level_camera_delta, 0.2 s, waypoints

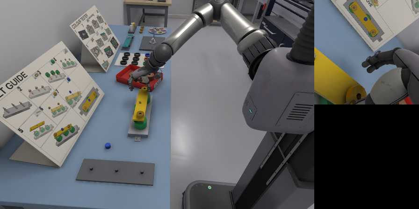R -64 504 707, 1 100 0, -98 1 18, 62, tips 10 -1 104, 20 74 106, 5 74 106, -8 34 55. Base. Camera 1396, 2 64 77, 100 -3 0

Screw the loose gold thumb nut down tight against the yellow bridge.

R480499494500502501486t503506500i500501500m500500500r500500500 B500500499
